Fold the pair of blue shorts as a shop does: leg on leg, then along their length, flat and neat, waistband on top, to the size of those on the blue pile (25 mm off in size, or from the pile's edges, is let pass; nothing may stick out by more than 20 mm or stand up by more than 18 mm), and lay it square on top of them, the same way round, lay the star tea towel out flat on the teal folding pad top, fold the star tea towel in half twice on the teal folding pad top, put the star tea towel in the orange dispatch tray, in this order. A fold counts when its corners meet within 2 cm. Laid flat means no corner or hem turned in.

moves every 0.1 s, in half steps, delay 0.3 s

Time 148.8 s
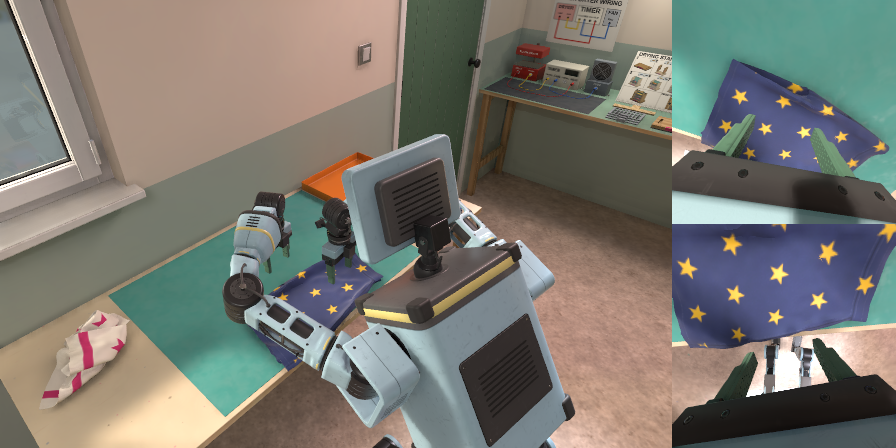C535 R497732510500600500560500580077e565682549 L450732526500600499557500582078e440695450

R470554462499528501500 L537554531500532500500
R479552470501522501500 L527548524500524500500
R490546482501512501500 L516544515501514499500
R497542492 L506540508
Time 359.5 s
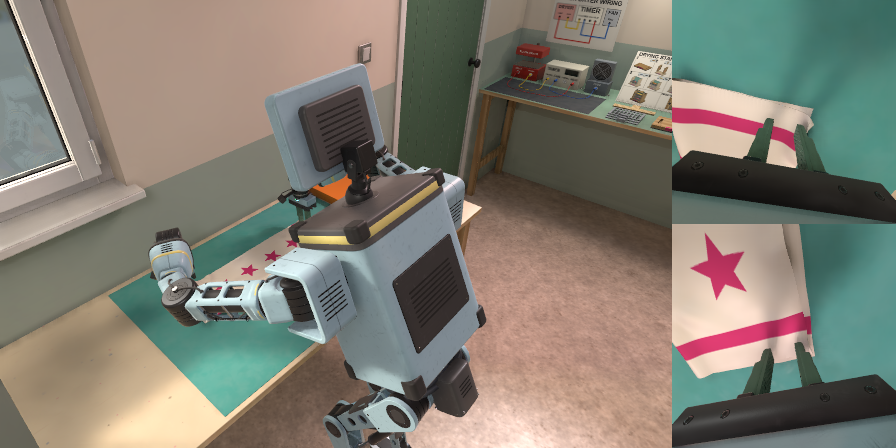C535 R464767628505600495427507568030e532690612 L371767529505600495427507568030e400708462

R497504497506500506496 L499504507506498506496
R497504497506500506500 L497504506506498506500
L499504504
hold
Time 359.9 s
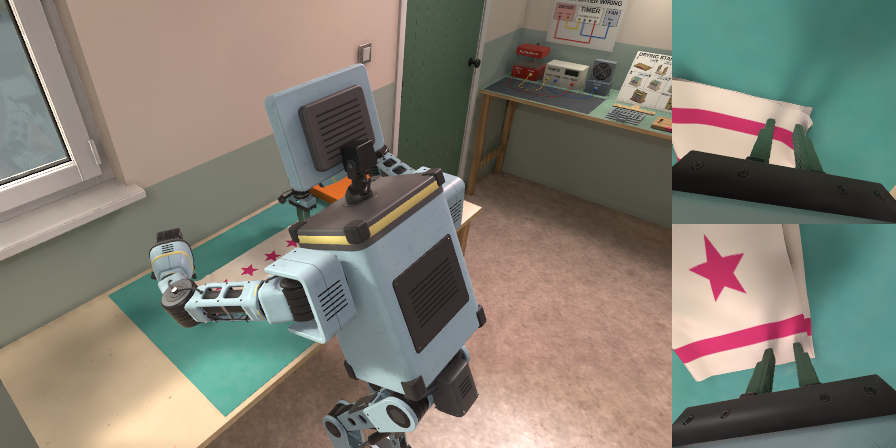C535 R463767628503600497427504568026e533690612 L371767530503600497427504568026e400709461

hold
hold
R500502500500500500503 L500502500499500501503
R500506500500500500503 L500504500499500501503
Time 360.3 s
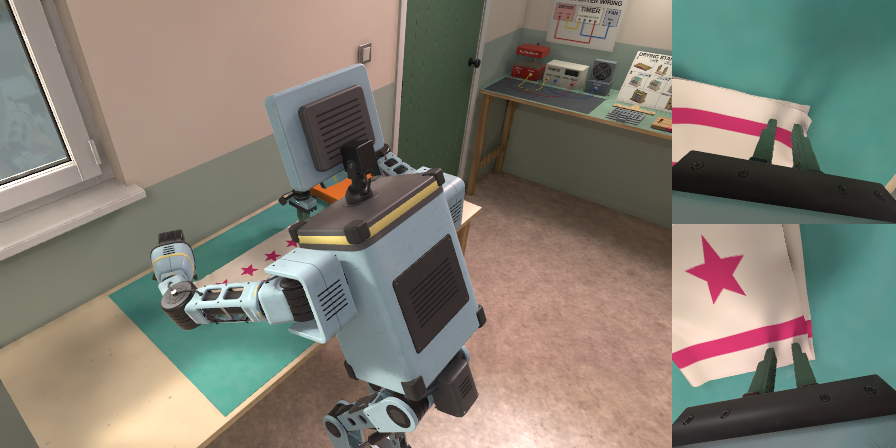C535 R463768627501600500427501568022e535690613 L371768531501600500426501568022e400709460

R500508500500500500497 L500506500500500500503
R500508500 L500506500500500500496
R500508500 L500506500
L500508500500500500497
hold
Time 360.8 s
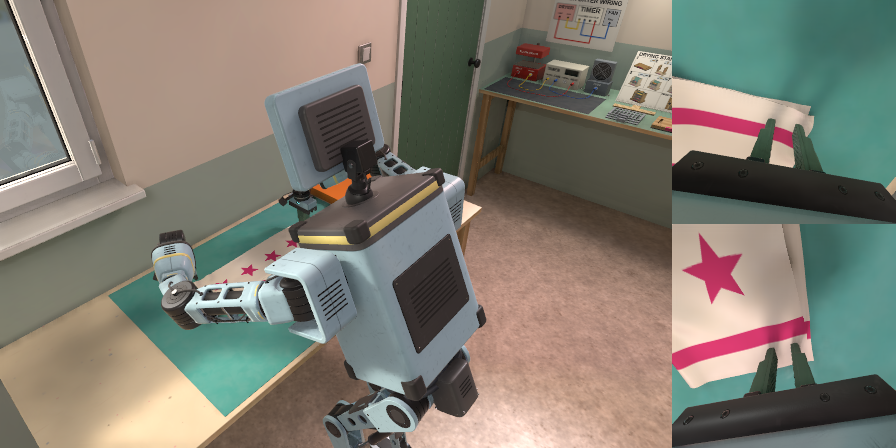C535 R463769627501600500427501568020e534690613 L371769531501600499426501568025e400709460

L501508499
R501508499
hold
hold
L500508500499500499503
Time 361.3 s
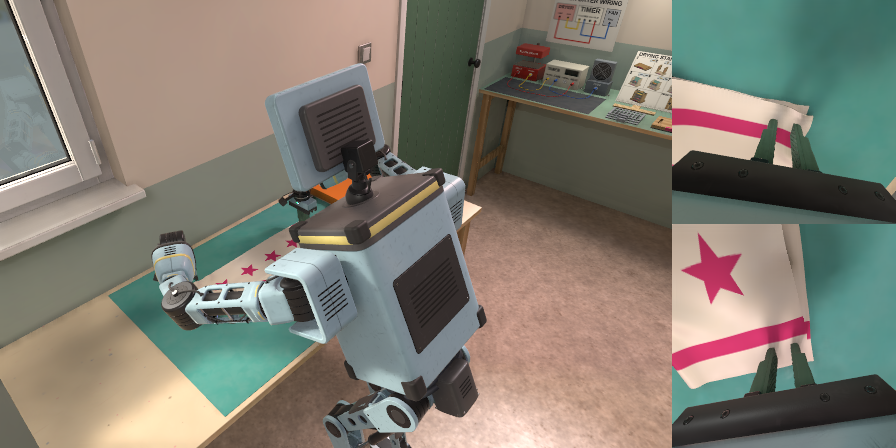C535 R463769627500600500427500568020e534690613 L371769531500600500426500568020e400710460

hold
L500508500499500499497
hold
hold
hold
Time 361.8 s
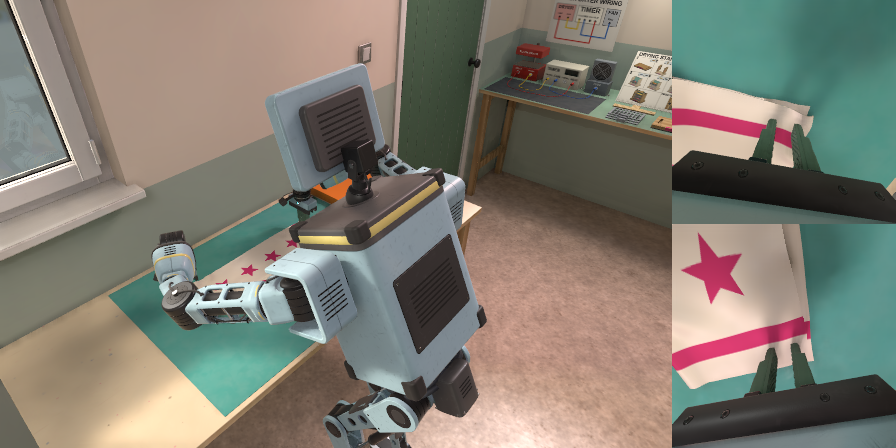C535 R463769627500600500427500568020e534690613 L371769531500600500426500568022e400710460

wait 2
R500502500 L500500497499502499503
R501492499499500499505 L500492497499502499506
R503478497 L500478497
R504462496499500501515 L504464496500502500510
R506456494 L507460493
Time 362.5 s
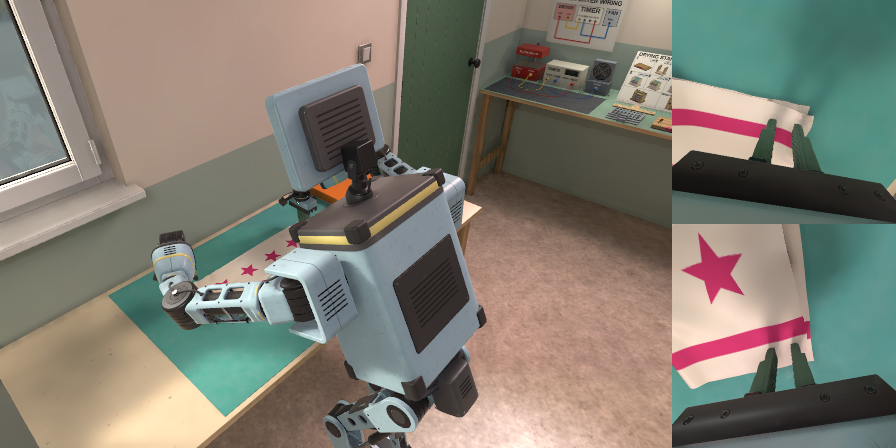C535 R463769627501600500427501568020e534690613 L371768531501600499427501568026e400710460

R507460493500500500510 L507462493500500500510
R506462491 L506462494
R506462494500500500504 L507462496500500500504
R504470496 L506472497
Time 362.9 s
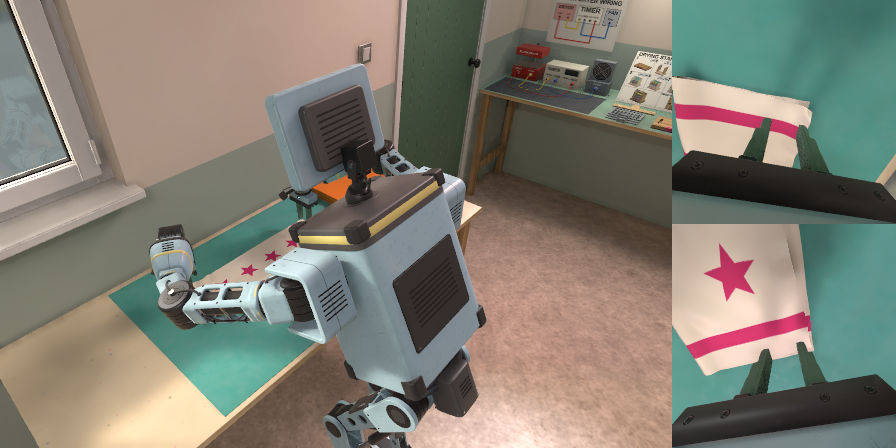C535 R464761626500600499427501568042e537687614 L372761530501600499428501569042e399707458

R503480497 L504482496
L501492499
hold
L500500500
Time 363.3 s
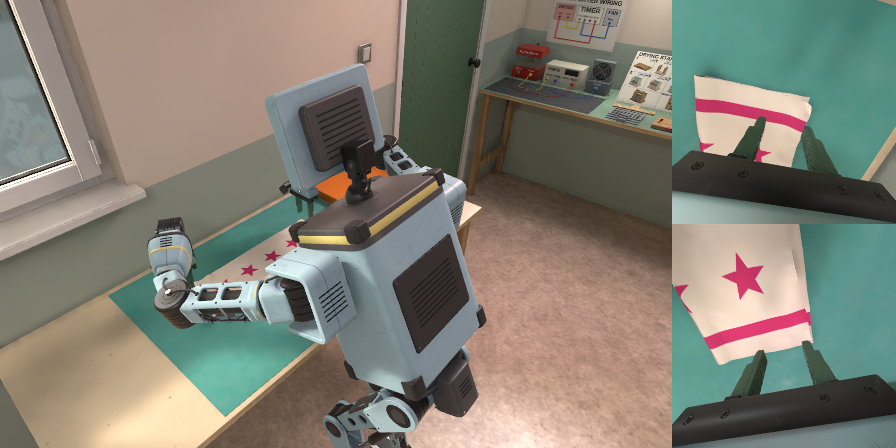C535 R465754625500600499427500568050e539683615 L373754529500600499427501569050e398705456

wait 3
R500500500 L501502501
L503500503 B500501500
L504500504 B500503500
L506500506 B500505500
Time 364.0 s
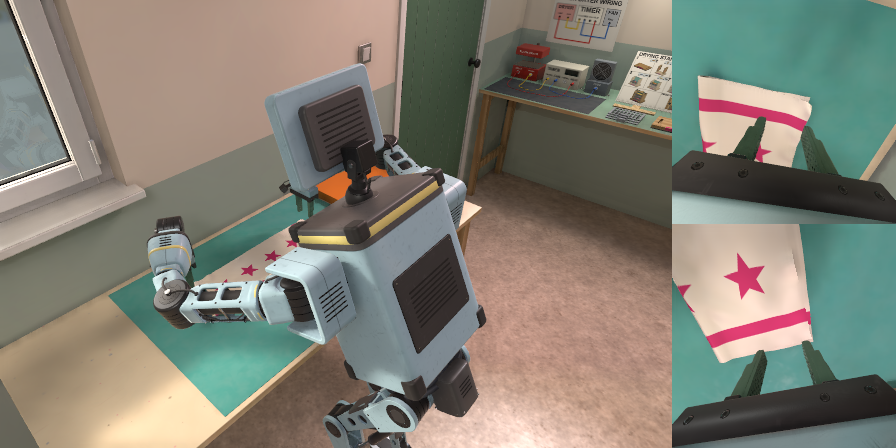C535 R465753625500600499427501568050e540683615 L373753529500600499427501569050e398704456

L509502508 B500507500
L511502511 B500508500
L513500513 B500509499
L514500514 B500511499
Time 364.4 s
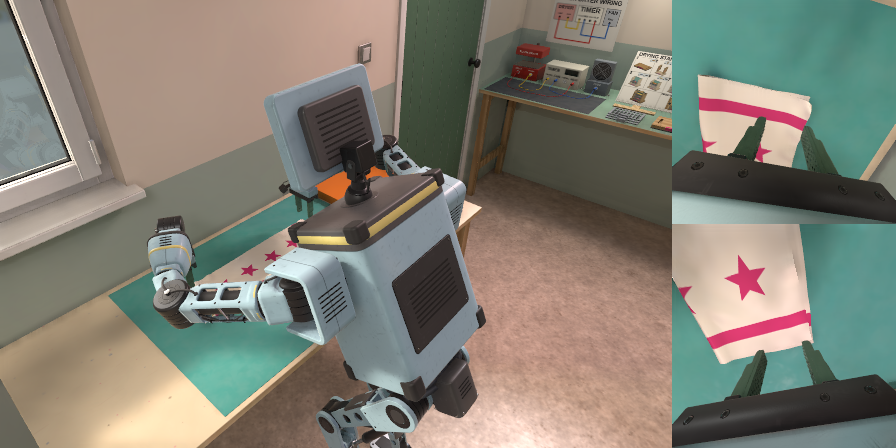C535 R464753624500600499427501568050e539683614 L373753529500600499427501569050e397704456

L516500518 B500512500
L516500518 B500513500
L519500518 B500514500
L521500521 B500515499
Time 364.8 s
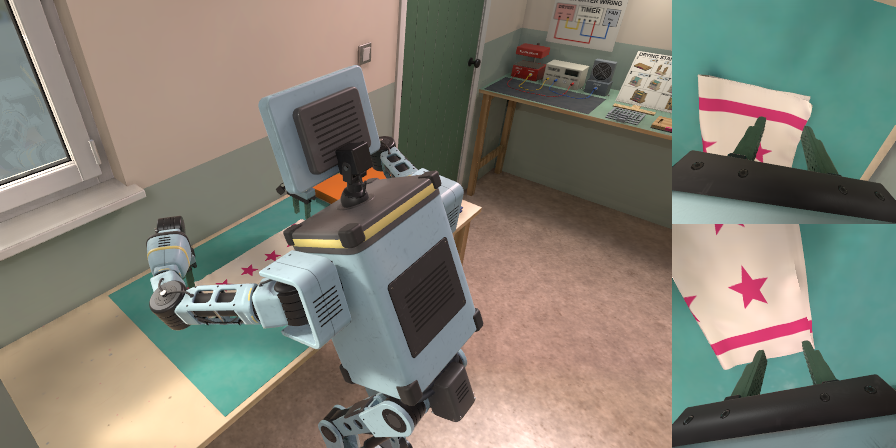C535 R462753622500600499427501568050e537683611 L373754529500600499428501569050e395705455

L521500521 B500516499
L520500522 B500516499
L521500524e504496518 B500516500
L523500522 B500517500
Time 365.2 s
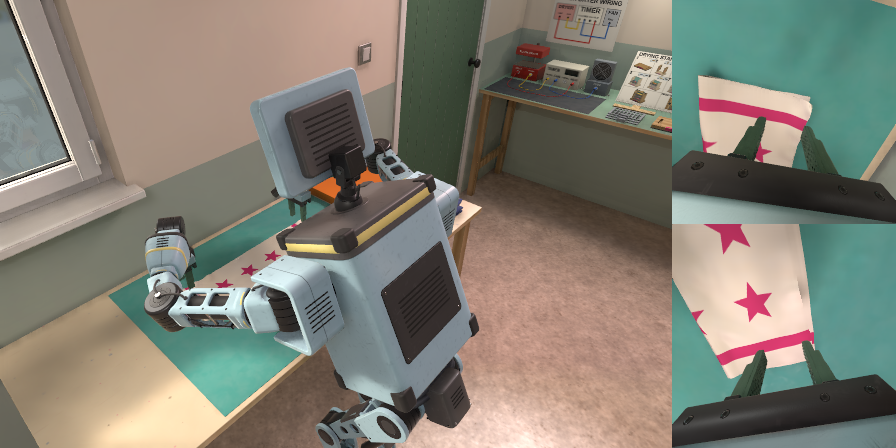C535 R458753617500600499427501568050e533683607 L373754529500600499428501569050e392705455

L523500522500498500500 B500517500
L523502522 B500517499
L520502522 B500516499
L523500522 B500516499
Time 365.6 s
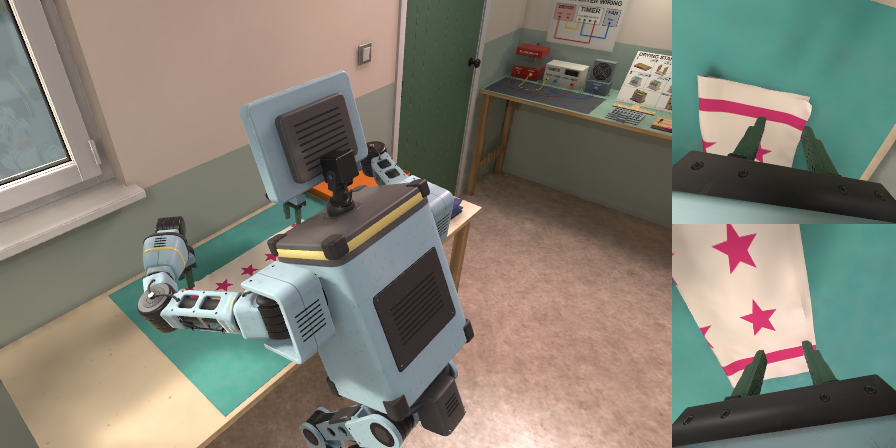C535 R453753612500600499427501568050e528683601 L373753529500600499428501569050e388705454

L521500521 B500515500
L520500520 B500514500
L516500518 B500513500
L517500520 B500513500
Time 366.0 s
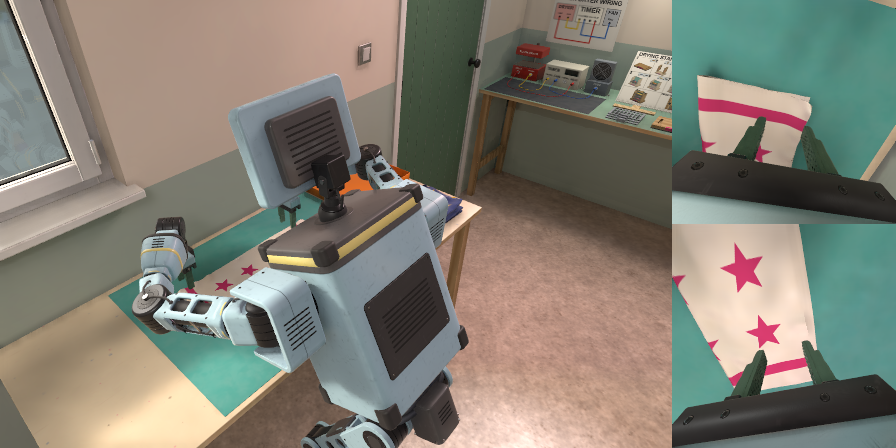C535 R449753607500600499427501569050e523683596 L373754529500600499427501569050e385705453

L517500517 B500512499
L513500513 B500510499
L511500511 B500509500
L511500511 B500507500
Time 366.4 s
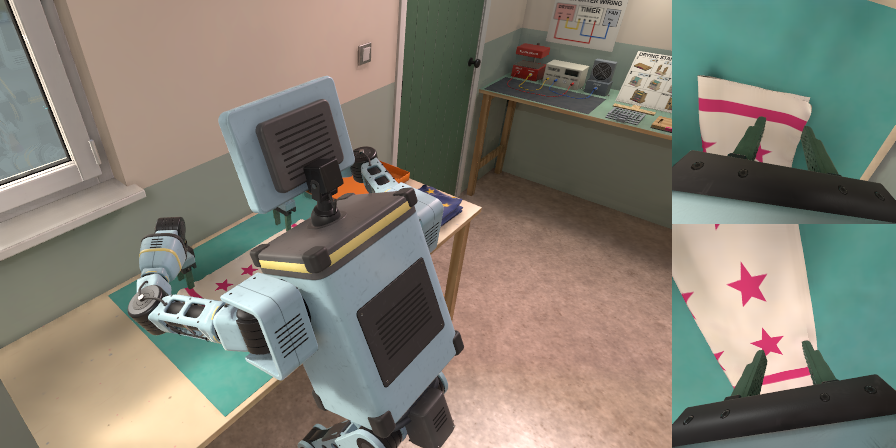C535 R445753603500600499427501569050e519683592 L373754529500600499427501569050e383706453

L507500507 B500506500
L506500506 B500504500
B500503500
hold
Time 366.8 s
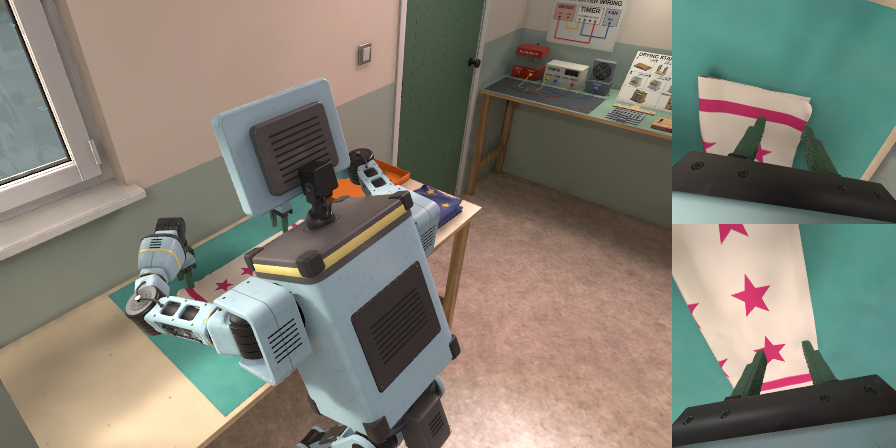C535 R442753600500600499427501569050e517683589 L373754528501600499427501569050e381706452

hold
R499500499
R497498492500496500500 L500500500500506500500
R493496479501488501500 L500500500500512500500
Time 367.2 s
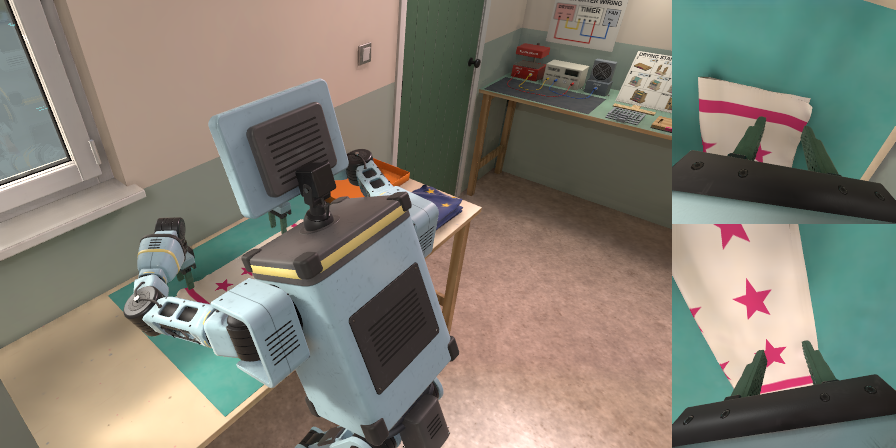C535 R441753599500600499427501569050e516683588 L373754528500600499427501569050e381706452

R487496465504480501500 L500498500500520500500
R484496453506474503500 L499496499500528500500
R483494446506472503500 L497496500500532500500
R483492444506470503500 L497496500500534500500
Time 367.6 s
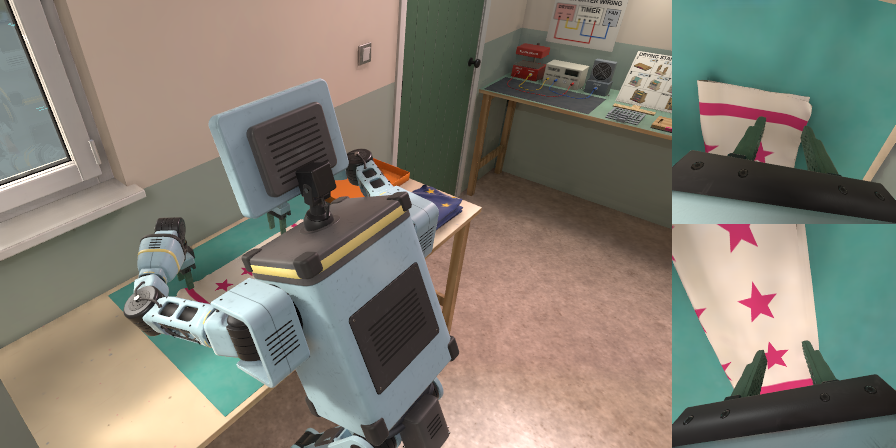C535 R440753596499600500424500564050e516682588 L373754528500600499432501573050e381706452

R483492444506470503500 L497496500500534500500
R483490444506470503500 L494496500500532500500
R481490445506470503500 L496496501500532500500
R481490448506472503500 L499496501503532500500
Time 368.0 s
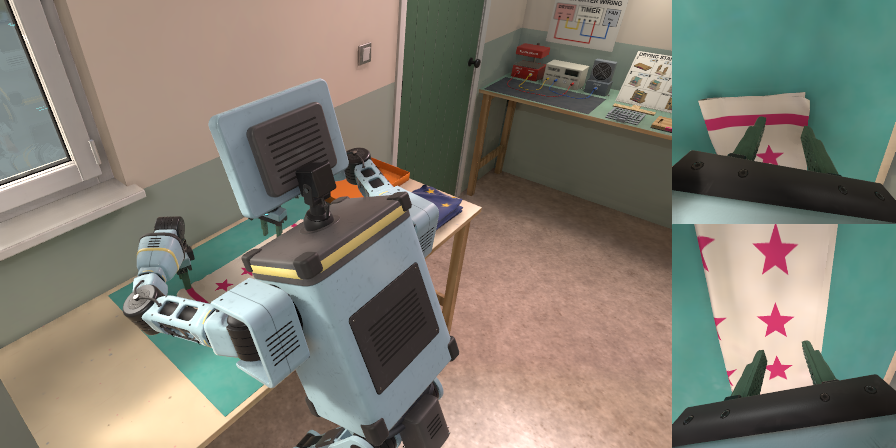C535 R437751584497600504412495546050e514681587 L372753528500600499451501587050e381705452

R483492446504472501500 L499496501503534500500
R481494445504470501500e476488490 L496496501500534500500
R481496445506470503500 L496496501500532500500
R481498448506470503500 L499496501500532500500
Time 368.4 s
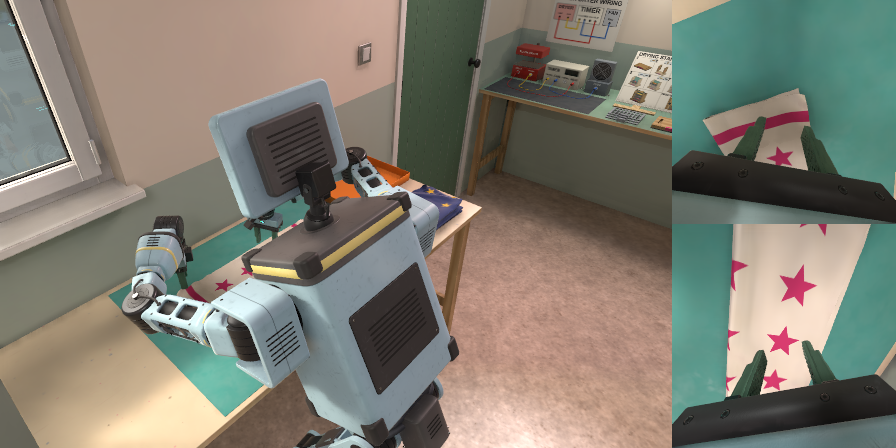C535 R433749573494600508404492526050e511680586 L372752528500600500474500596050e380704452

R480502449507472501500 L500500500500532500500
R474502452508472500500 L503502500500532500500
R471504452508472500500 L501504499500532500500
R471504452510472501500 L501504499500532500500
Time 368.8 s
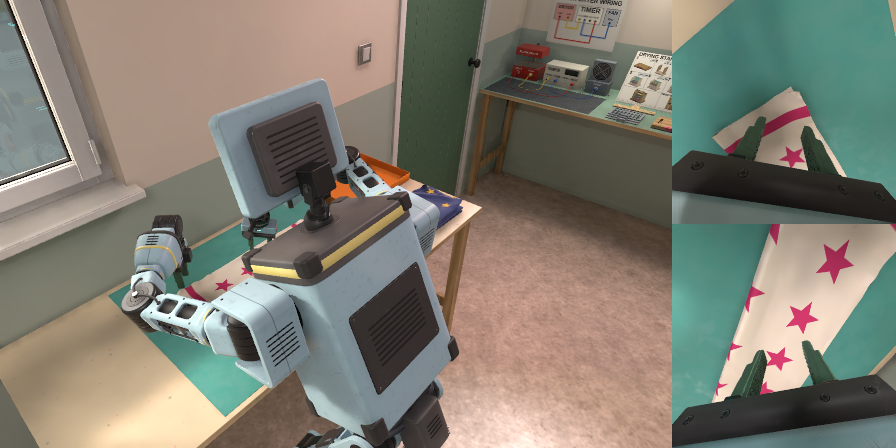C535 R429748561490599510401490504050e505678584 L371751529500600500498500600050e380703452

R474504452510472501500 L503502500500532500500
R474502452510472501500 L503502500500532500500
R471502452508472500500 L501504501500534500500
R470504451508472500500 L500504503500532500500
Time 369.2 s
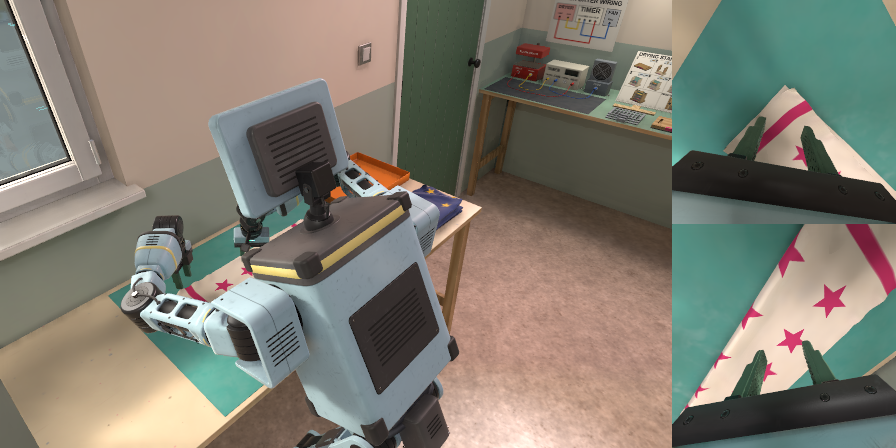C535 R423749551487598515402490482050e497678580 L372752528500600500522500597050e380702452

R471504452510472501500e462494471 L501504501500532500500e497492500
R474504455510470501500 L503504500500532500500
R473502454510470501500 L503504500500532500500
R468504449508472500500 L501502501500532500500
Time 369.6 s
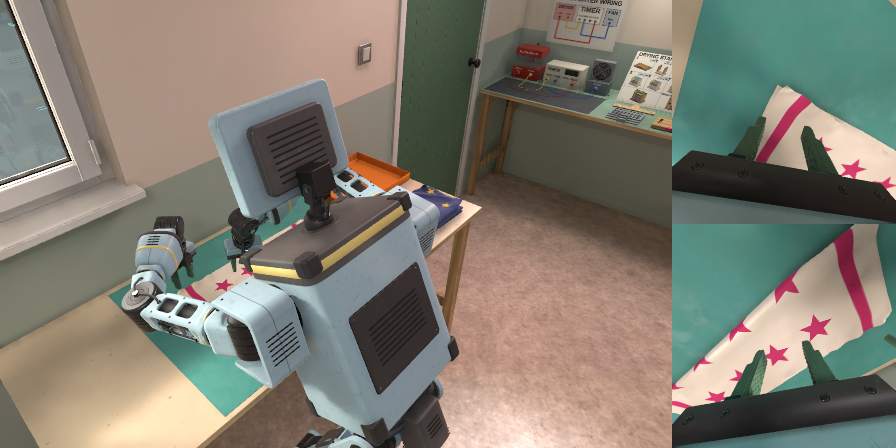C535 R417750540483597518408491461050e488678574 L372753529500600500545500589050e380702452

R463506447508476500500 L500504503500524500500
R459508448506480500500 L499504501500514500500
R454512447506482500500 L499504501
R451512447506484500500 L499504501500502500500
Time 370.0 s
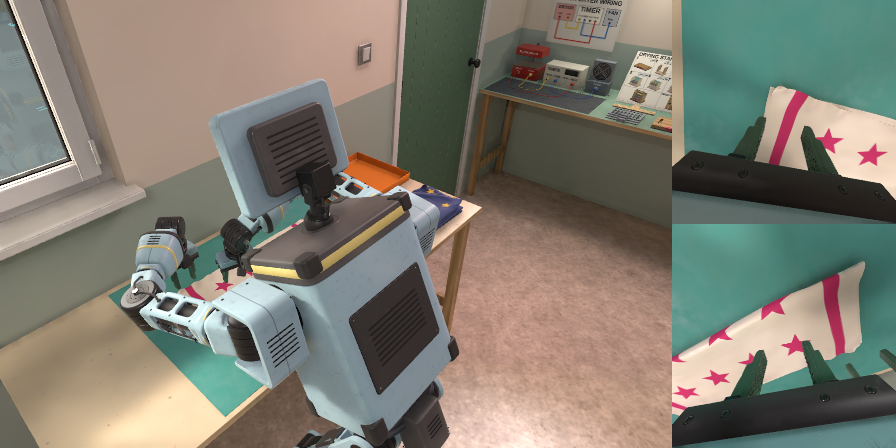C535 R411751530479595521419495442050e480677567 L373753529500600500565500576050e380701452

R449512444506486500500 L500504500
R449510447506486500500 L501504499
R459506457504490499500
R474502472503494500500 L501502499
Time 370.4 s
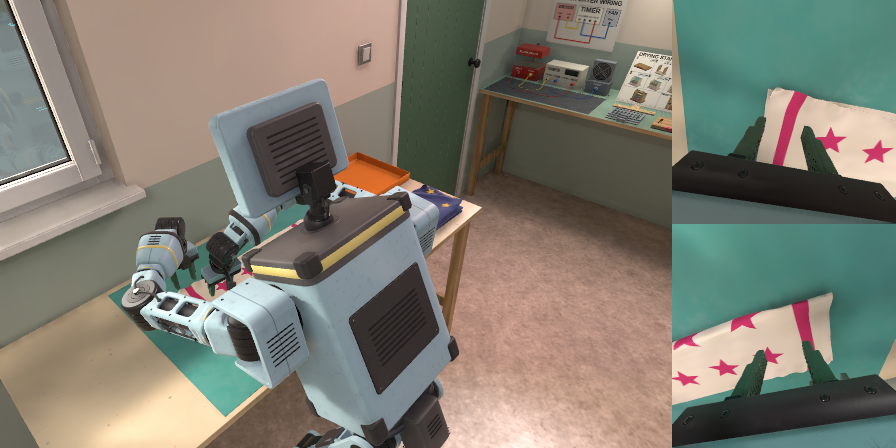C535 R401753518476595522427498432050e471679556 L372754529500600499568500573050e380702453

R489502486
hold
R500500500
hold
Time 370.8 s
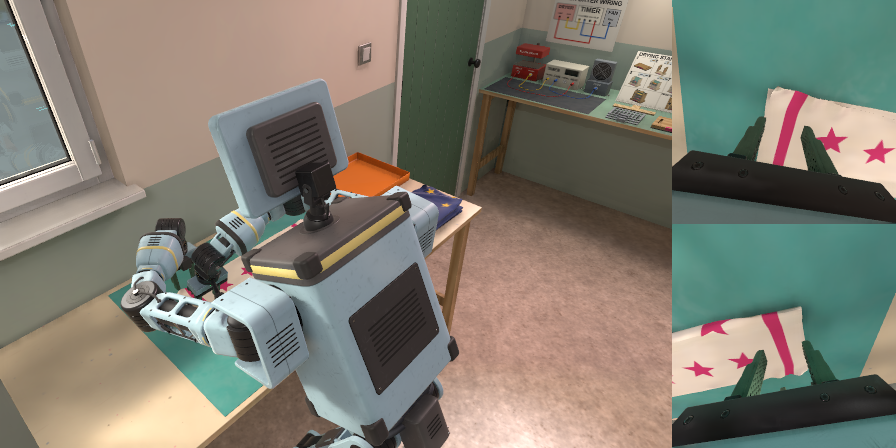C535 R393754510475594524431500427050e464682545 L372755529500600500568500573050e380702453

L501500501500500500504
L503502508
L506506517501500501500
L513512530
L519518538501500501503
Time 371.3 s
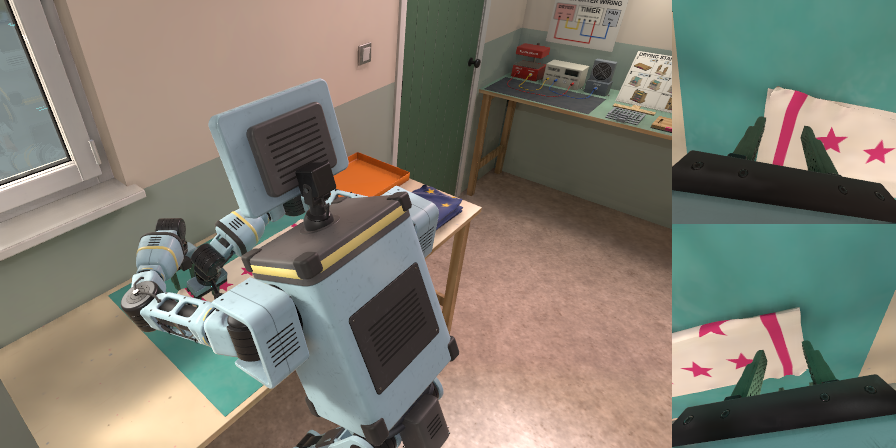C535 R393754510475594524431500427050e464682545 L373755529500600500568500573052e380702453

L519520544
L516520547
L515518545501500501500
L515516542
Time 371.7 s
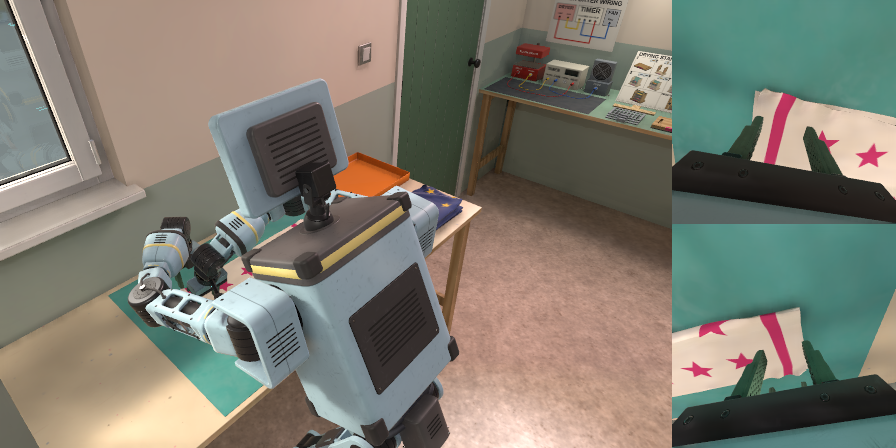C535 R393754510475594524431500427050e464682545 L375757535499600500568500573057e383703458

L509510528e517484525
L503502511501500501505e499470510
L497498500e492464500
L499498499501500499497e494466500
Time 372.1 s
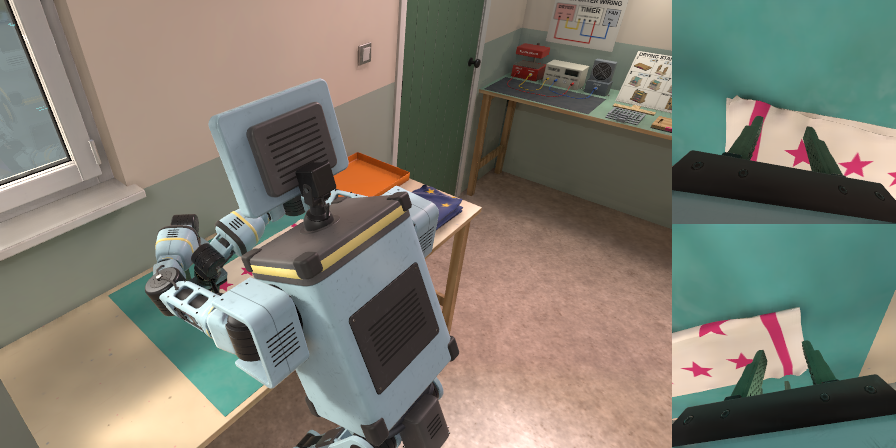C535 R393754510475594524431500427050e464682545 L378761544499600501568500573057e390703468

Le497466503
Le497468506
Le500466506
Le503468508
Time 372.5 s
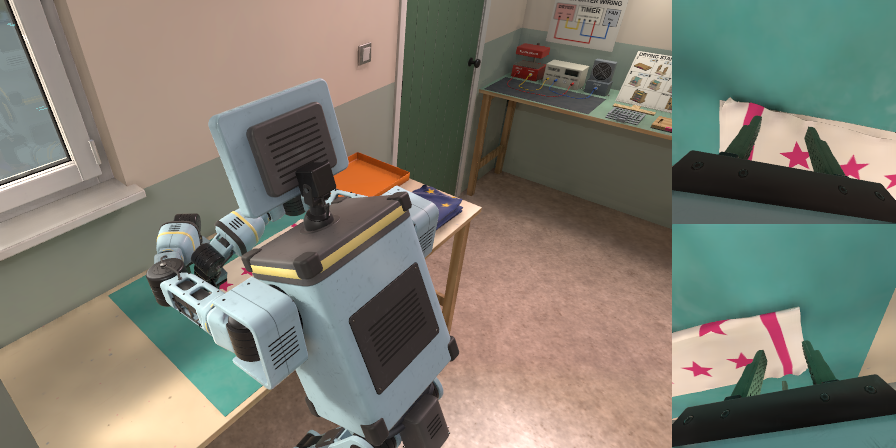C535 R393754510475594524431500427050e464682545 L378761546499600502568500573059e390696469

Le506466508
Le506470508
R500500500500498500500 L500500500e507470510
L504506504500500500504e513482515
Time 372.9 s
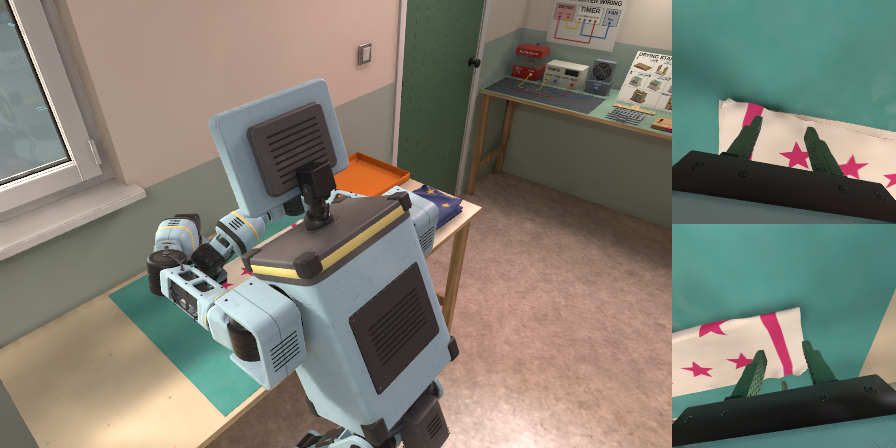C535 R393754510475594524431500427050e464682545 L378761546499600502568500573059e390689470

L510516518
L516526524500500500497
L516526518
L509514511
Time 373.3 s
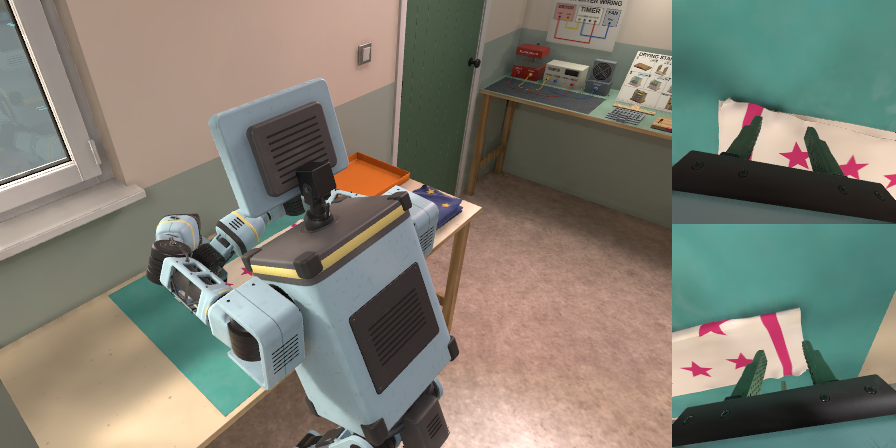C535 R393754510475594523432500427050e464682545 L379762546499600502568499573063e392684473

hold
hold
hold
hold
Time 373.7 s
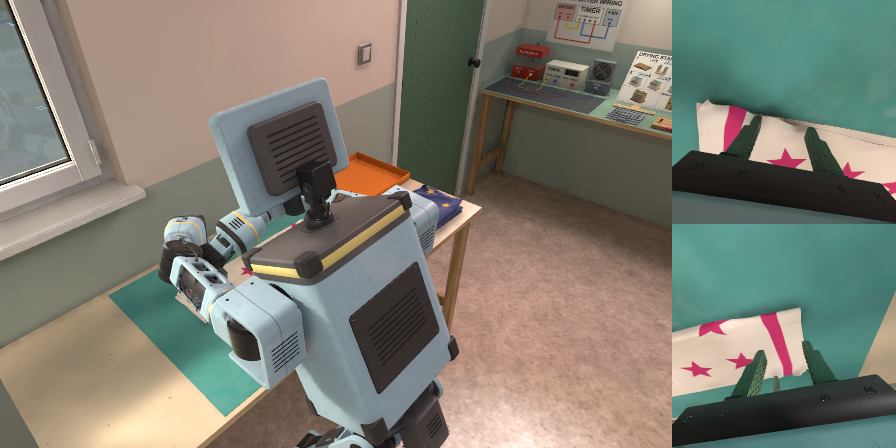C535 R393754510475594523432500427050e464682545 L381767550499600502568499573060e397688477

hold
L497502497
L496506493499500501500
L493508487
L489508483
L483504483
